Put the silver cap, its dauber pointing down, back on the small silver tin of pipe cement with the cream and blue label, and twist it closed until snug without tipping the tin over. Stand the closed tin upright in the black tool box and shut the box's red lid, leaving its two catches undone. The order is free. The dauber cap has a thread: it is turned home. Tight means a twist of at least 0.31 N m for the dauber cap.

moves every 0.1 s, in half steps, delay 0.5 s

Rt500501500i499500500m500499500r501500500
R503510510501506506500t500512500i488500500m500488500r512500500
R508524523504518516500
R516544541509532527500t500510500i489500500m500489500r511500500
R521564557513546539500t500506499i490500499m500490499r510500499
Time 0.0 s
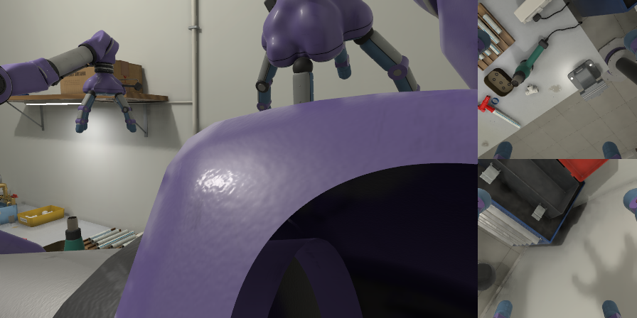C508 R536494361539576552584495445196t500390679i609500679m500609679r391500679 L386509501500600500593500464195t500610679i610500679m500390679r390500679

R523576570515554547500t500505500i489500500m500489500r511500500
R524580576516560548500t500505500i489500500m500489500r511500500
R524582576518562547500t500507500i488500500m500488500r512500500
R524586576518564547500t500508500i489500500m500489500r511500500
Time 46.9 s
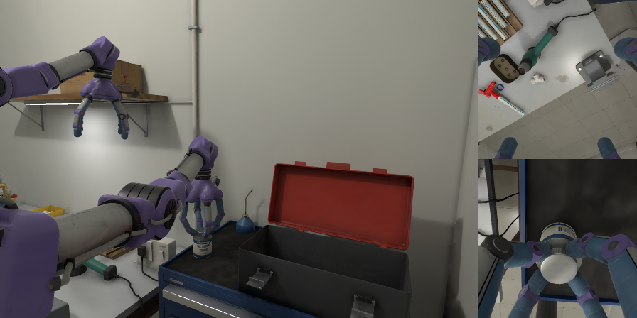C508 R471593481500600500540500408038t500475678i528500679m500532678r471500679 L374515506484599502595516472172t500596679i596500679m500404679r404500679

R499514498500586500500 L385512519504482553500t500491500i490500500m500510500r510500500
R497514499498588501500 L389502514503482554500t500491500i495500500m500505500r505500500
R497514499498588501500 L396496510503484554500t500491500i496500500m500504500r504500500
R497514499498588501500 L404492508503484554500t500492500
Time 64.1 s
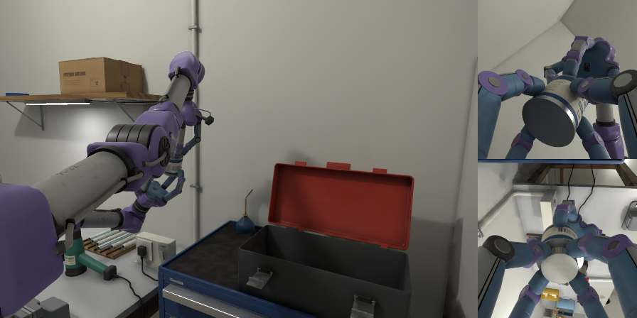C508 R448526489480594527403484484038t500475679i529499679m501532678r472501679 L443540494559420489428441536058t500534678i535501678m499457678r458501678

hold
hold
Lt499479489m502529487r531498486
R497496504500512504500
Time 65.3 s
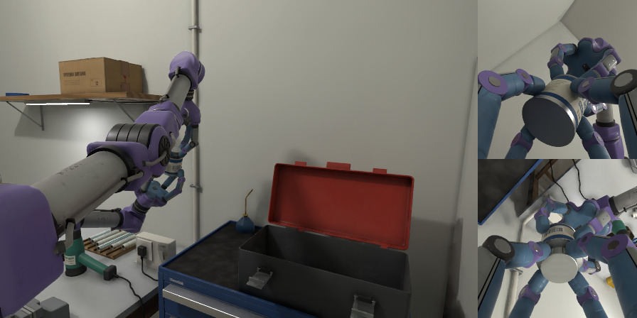C508 R448526489479594527417469545038t500475679i528499678m500532678r472500679 L443540494559420489428441536058t500535678i535501678m500457678r458501678

hold
R497496504500520504500 Lt499479490
R497498504495538512500
R497498504493546513500
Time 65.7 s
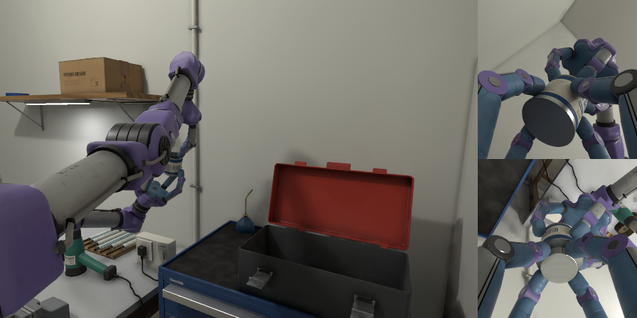C508 R448526489479594527422467554038t500475679i528499678m500532678r472500679 L443540494559420489428441536058t500535678i535501678m500457678r458501678

R498498505493544513500i469514482m496464478r531502482
R498496505498528508500
Lt499478490r531497486
R500496504503506501500i470515482m495466479r532502481 Lt499478490m503529488r531496486
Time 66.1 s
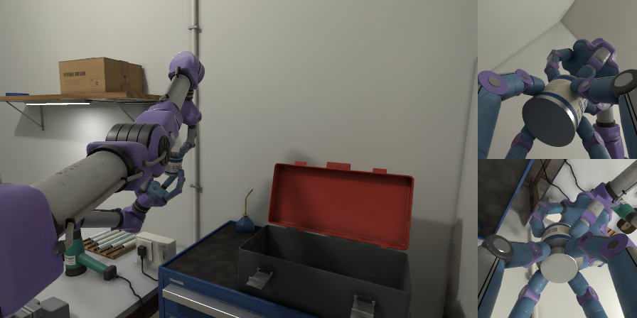C508 R448526489479594527431466564038t500474679i528498678m501531678r472500679 L443540494559420489428441536058t500535678i535501678m499457678r458501678

Lt499478490
Lt499478490i471500486
Lt499489495i485500494m502515495r516498494
Lt500501500i499500500m500501500r501500500
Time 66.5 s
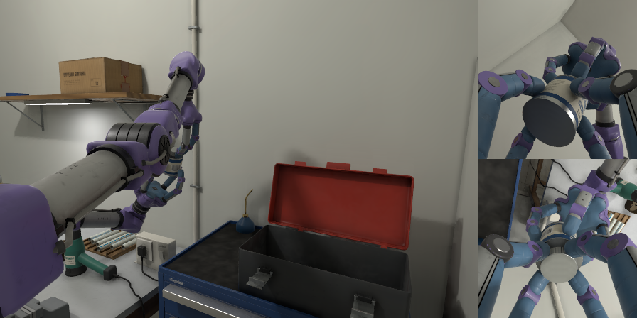C508 R448526489479594527446466577038t500474679i528497678m501531678r472500679 L443540494559420489428441537058t500535678i535500678m499457678r458502678

Lt500502500i502500500m500498500r498500500
Rt501515492m494466479r531501481 Lt500503500i503500500m500496500r496499500
Lt500511499i511501499m501488500r488499500
Ri471509483m499466479r532505481 Lt500520499i525501499m501477501r477499501
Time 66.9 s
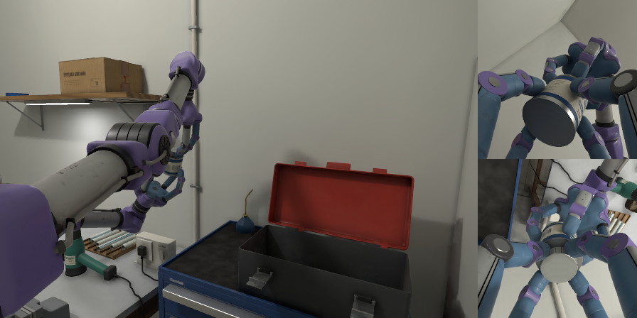C508 R448526489479594527447466577038t500474679i528498678m501531678r472500679 L443541494559420489428441537059t500535678i535500678m499457678r458502678

Ri472506484m503466480r533508481 Lt500533499i540501498m501468501r468498501
R500500500 Lt500531499i533500499m501472500r473498500
Ri473503485m506466480r534510481 Lt500519500i518500500m501485500r485499500
Lm501496499
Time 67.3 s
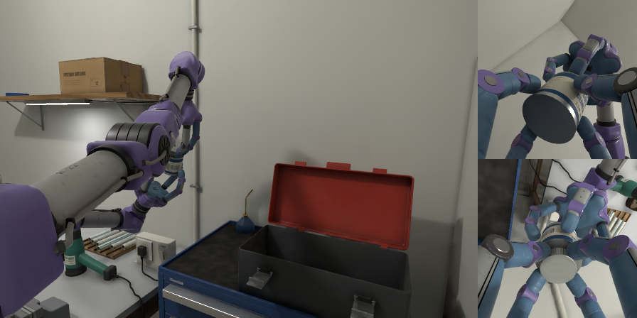C508 R448526489479594528448465578037t500475678i527504677m494531678r470496679 L443541494560421489428441536070t500542679i542500679m499453678r454502678

Ri473503485m506466480r534511481 Lt500501501i500500501m500501500
Lm500501500
Lt500499500i499500500
hold
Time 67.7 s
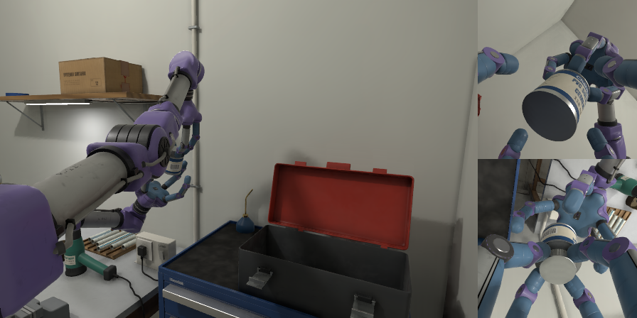C508 R447526489479594528448465578037t500475678i526504677m494532678r470496679 L443541494560421489428440535136t500577678i578500678m500422679r423500679

hold
hold
Ri471504484m503466479r533509480 L496502500
L489506501
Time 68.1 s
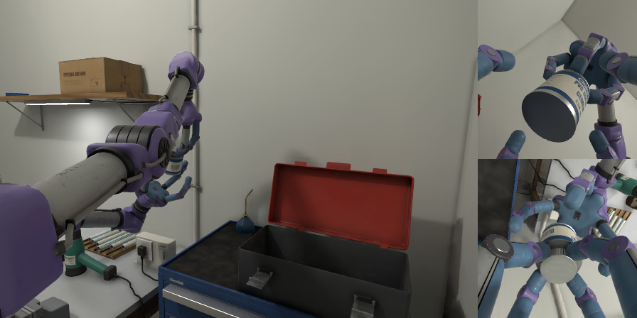C508 R447526489479594528448465578038t500475678i527502678m498532678r471499679 L443541494560421489428440535136t500578679i578500679m500422679r422500679

L478514506
L464522509
R512504498497500499500 L445526513
R534512490494504497500 L429526517
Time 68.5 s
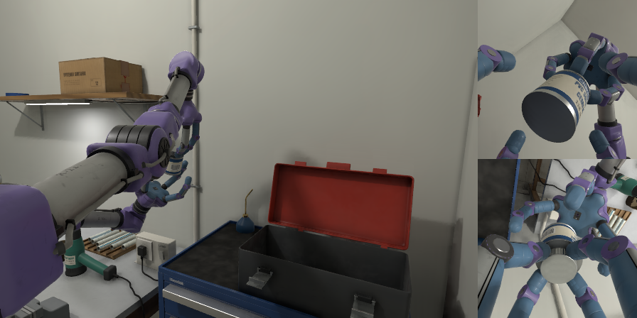C508 R448526489479594528448465578038t500475678i527501678m498532678r471499679 L443541494560421489428440535136t500577679i578500679m500422679r422500679

R564522483487508493500 L422524521
R589532475481512490500 L418518521
R608536467478514489500 L424512520
R612536462481514490500 L442506515
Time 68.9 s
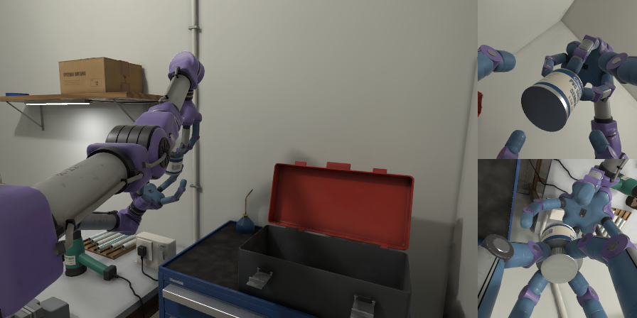C508 R448526489479594528448465578038t500475678i528500679m500532678r471501679 L436545495560421489428440535136t500577679i578500679m500422679r422500679

R612536462483514491500i470507483m500465479r532507481 L464506506
R612536462484514493500 L483500503
R613532460485516494500
R613528457487514493500
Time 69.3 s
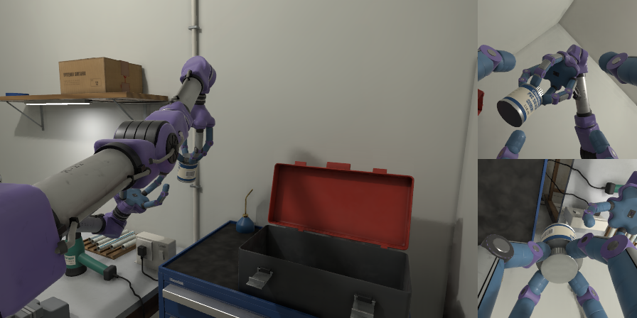C508 R466533484487598517453478585038t500475678i528500679m500532678r471501679 L419549500560421489428440535136t500577679i578500679m500422679r422500679

R612526455488512495500
R610526452491510496500
R611522449492508498500
R610522447493506499500 L500500500
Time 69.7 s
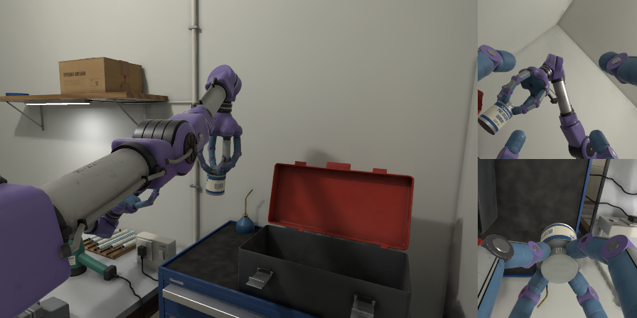C508 R490541475493600507461491592038t500475678i528500679m500532678r471501679 L414550501560421489428440535136t500577679i578500679m500422679r422500679

R608518444
R608520444497500499500
R608522444
R605518438
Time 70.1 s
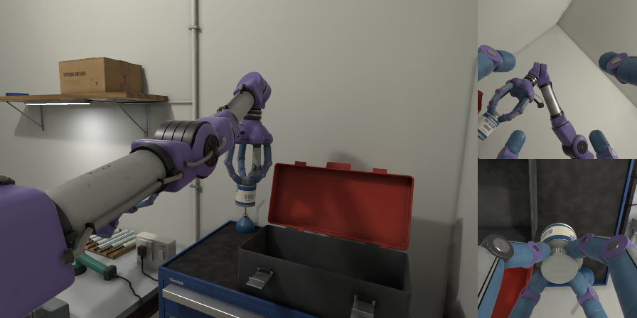C508 R514546465495600500468499595038t500475678i528500679m500532678r471501679 L414550501560421489428440535136t500577679i578500679m500422679r422500679

R603522435499500498500
R601528431497500499500
R593534429
R588546428496502500500
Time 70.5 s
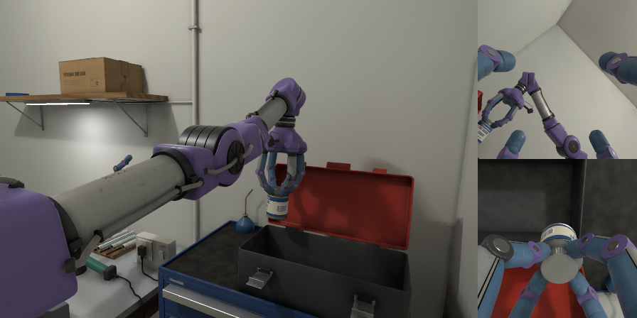C508 R537551452495600497469501595038t500475678i528500679m500532678r471501679 L414550501560421489428440535136t500577679i578500679m500422679r422500679

R583562431497502499500
R577572436501502497500
R565580440506502494500
R552580446507502492500t500513493i470508482m499465478r532506481
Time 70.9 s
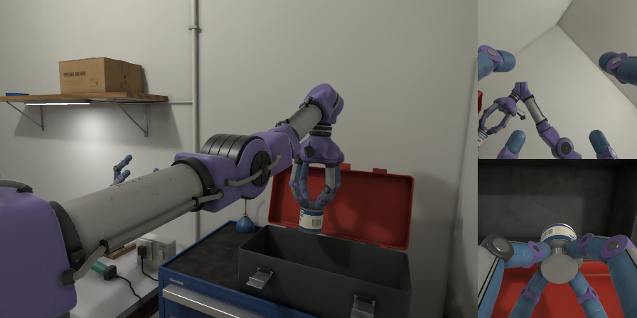C508 R558556438495600497469502595038t500475678i528500679m500532678r471501679 L414550501560421489428440535136t500577679i578500679m500422679r422500679

R539578451505500493500
R522574469503500496500
R509568488
R500552500
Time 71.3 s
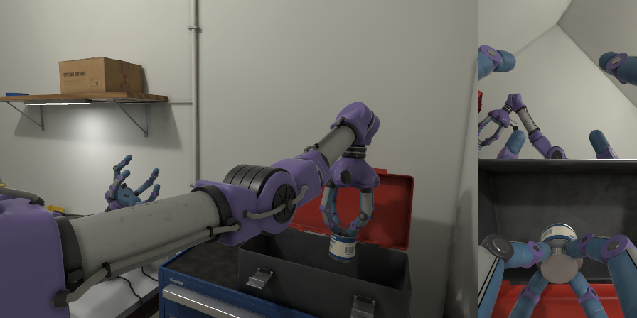C508 R574571424496600497471501596038t500475678i528500679m500532678r471501679 L414550501560421489428440535136t500577679i578500679m500422679r422500679

R500534500 L500500500
R500518500
R500512500
R500506500502500499500
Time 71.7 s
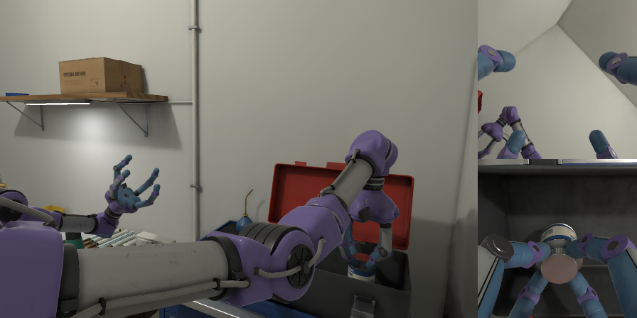C508 R580587417500600500471500596038t500475678i528500679m500532678r471500679 L414550501560421489428440535136t500577679i578500679m500422679r422500679

R500500500
hold
hold
R500500500t500509496i479504489m500474486r523504488
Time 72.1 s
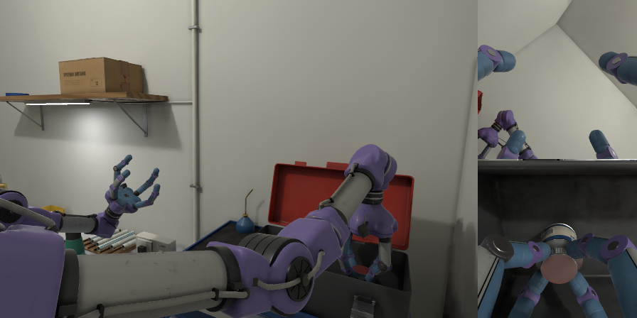C508 R580593417500600500471500596038t500475678i528500679m500532678r471500679 L414550501560421489428440535136t500577679i578500679m500422679r422500679

Rt500503499i493502497m500492497r507502497
Rt500499500i501500500m500501500r499500500
Rt500497500i503500500m500503500r497500500
Rt500493500i505500500m500505500r495500500
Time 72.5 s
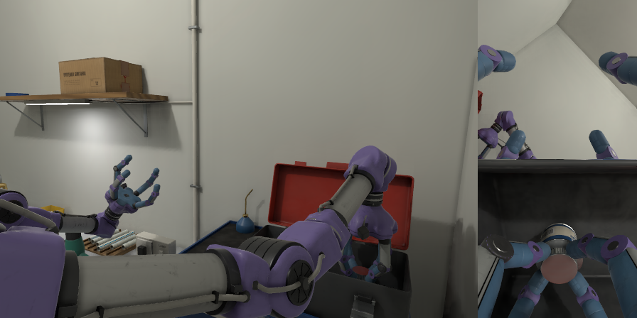C508 R580593417500600500471500596038t500475678i528500679m500532678r471500679 L414550501560421489428440535136t500577679i578500679m500422679r422500679

Rt500484499i515500499m500514499r486500499
Rt500486500i513500500m500513500
Ri509500500m500506500r492500500
Rm500499501
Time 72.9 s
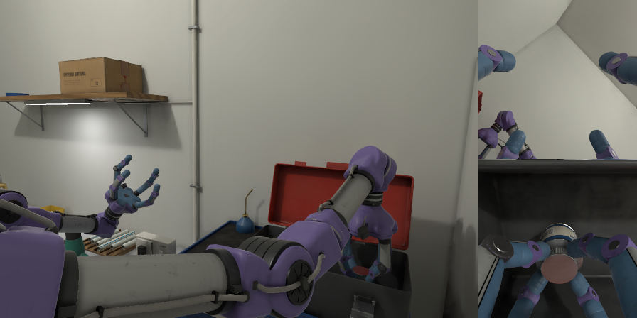C508 R580593417500600500471500596042t500473679i530500679m500535679r469500679 L414550501560421489428440535136t500577679i578500679m500422679r422500679

Rm500496500
hold
hold
hold
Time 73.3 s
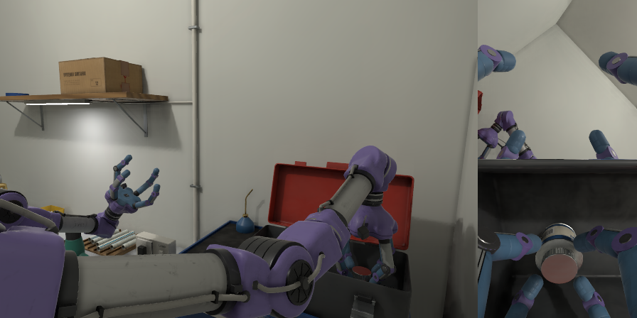C508 R580593417500600500471500596069t500458678i543500679m500546679r457500678 L414550501560421489428440535136t500577679i578500679m500422679r422500679

hold
R500498500
R500490500
R500480500
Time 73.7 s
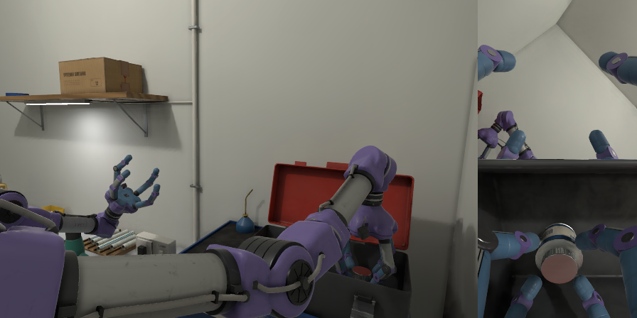C508 R580593417500600500471500596066t500457678i543500679m500543679r457500679 L414550501560421489428440535136t500577679i578500679m500422679r422500679

R500464500503500498500
R499452498510500497500
R494458490517500493500
R486468483523500492500
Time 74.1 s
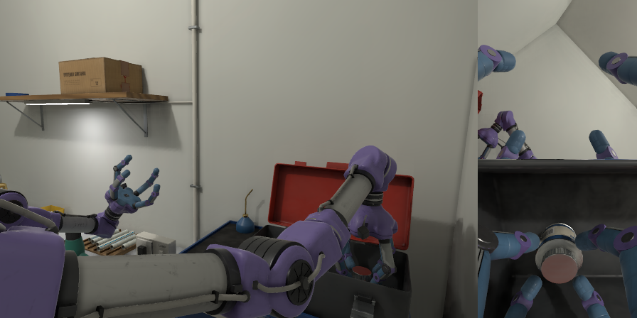C508 R580592417500600500471500596066t500457678i543500679m500543679r457500679 L414550501560421489428440535136t500577679i578500679m500422679r422500679

R474470474525498491500
R464464465524498489500
R453460458520498491500
R443460452517496493500
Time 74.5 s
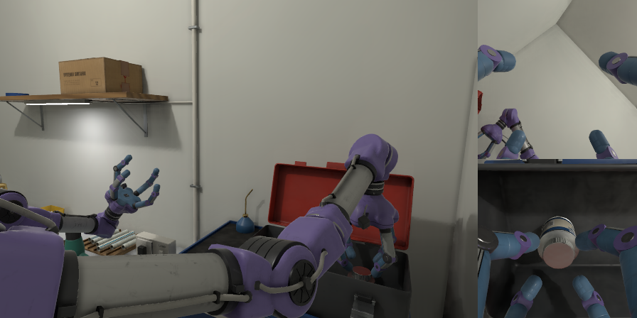C508 R580584417503600507471494595066t500457678i543500679m500543679r457500679 L414550501560421489428440535136t500577679i578500679m500422679r422500679

R432472449515498494500
R426490450511500496500
R429518460506502499500
R442546475504502503500
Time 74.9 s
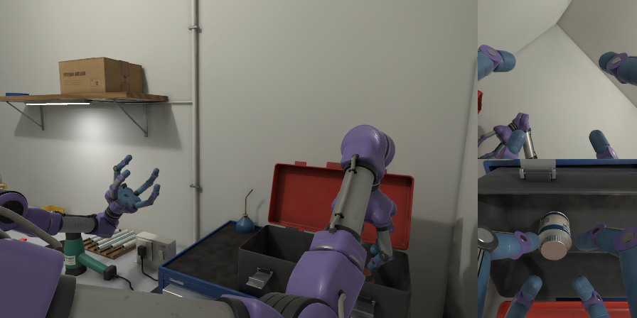C508 R573576410513596524469481593066t500457678i543500679m500543679r457500679 L414550501560421489428440535136t500577679i578500679m500422679r422500679

R465560490
R488558500
R500546504501500502500
R502530503
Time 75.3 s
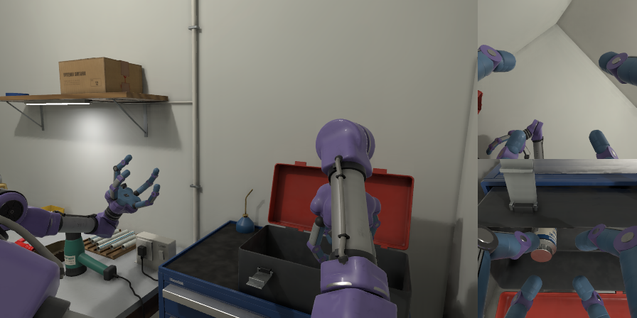C508 R558573401519593532468475591066t500457678i543500679m500543679r457500679 L414550501560421489428440535136t500577679i578500679m500422679r422500679

R501516502
hold
hold
hold
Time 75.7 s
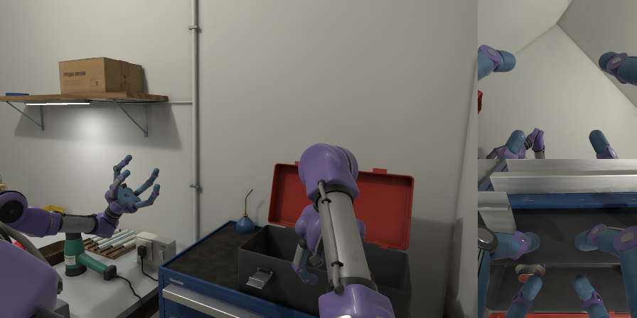C508 R554585400518593533469474591066t500457678i543500679m500543679r457500679 L414550501560421489428440535136t500577679i578500679m500422679r422500679

Rt500504500i496500500m500496500r505500500
hold
Rt500504500i496500500m500496500r505500500
Rt500504500i495500500m500495500r505500500
